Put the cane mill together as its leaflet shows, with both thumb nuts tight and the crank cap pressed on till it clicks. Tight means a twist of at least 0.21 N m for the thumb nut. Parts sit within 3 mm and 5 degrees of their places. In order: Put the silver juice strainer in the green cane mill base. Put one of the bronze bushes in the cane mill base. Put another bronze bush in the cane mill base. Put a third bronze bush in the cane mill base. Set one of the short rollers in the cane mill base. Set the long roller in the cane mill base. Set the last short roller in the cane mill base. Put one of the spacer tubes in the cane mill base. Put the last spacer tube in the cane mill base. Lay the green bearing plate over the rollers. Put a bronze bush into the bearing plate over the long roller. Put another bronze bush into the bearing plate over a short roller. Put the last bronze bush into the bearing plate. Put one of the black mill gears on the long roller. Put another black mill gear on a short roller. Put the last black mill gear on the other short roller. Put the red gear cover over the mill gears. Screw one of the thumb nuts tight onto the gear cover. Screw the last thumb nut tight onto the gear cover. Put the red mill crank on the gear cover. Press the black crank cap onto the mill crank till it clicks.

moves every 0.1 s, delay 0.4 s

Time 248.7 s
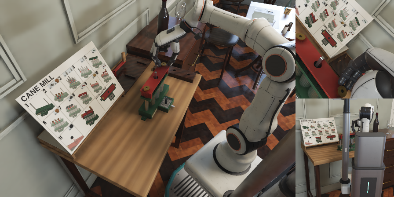C546 R522647454498600500400498509030t522541676i533592678m509592678r486557593l470556584e597579362

Ri500496500m500501500
Rt499500500i500500499m500501499
Rt500509497i499495498m499493497r500500498l501500498
Rt501520494i498490497m499487496r500500496l501501496
Rt503528491i498485496m499484494r500500496l502501496
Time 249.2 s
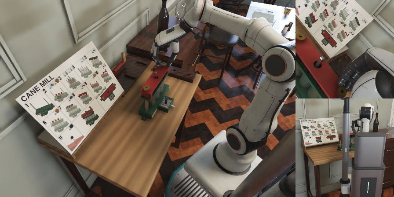C546 R522647454498600500400498509021t522545676i534587678m509587679r486557594l469555585e596579362

Rt502521494i498489497m500489496r500500496l502501496
Rt502519494m500491496r499500496l501501497
R501501499t501517494i498491497r499500496l501501497
R501501499500508501500t502520493i498489496m500490495r499500496l500501497
R501501499500517500500t502523492i498488496m500488495r500501496l501501497
R500501499500522500500t503526490i498487495m499487494r500501496l501501497
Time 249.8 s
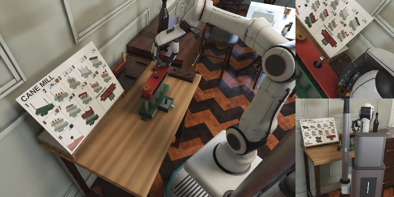C546 R522647454498600500400498509016t522548676i534585678m508585678r487557590l469556581e596579362

R500501499501523500500t505526491r500501496l501501497
R501501500501523500500m499486494r499501497l501501497
R500500500501522500500t509523493i497490497m500487495l501501497
R500500501501523500500t511526492i497489497m500485494r499502499
R501501500501523500500t511526491i497489496r499502499
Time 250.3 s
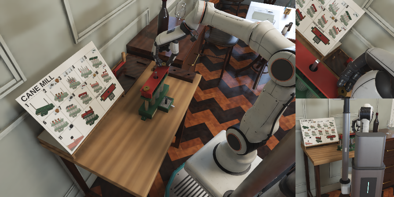C546 R521647454498600500404498529016t518548675i534584677m509585678r487557584l468558576e599579356

R501501500501523500500t512526491
R500501500501523500500r499502499
R500501500501523500500
R500501500500523499500t515526491r499502499l501500500
R500501500500523499500
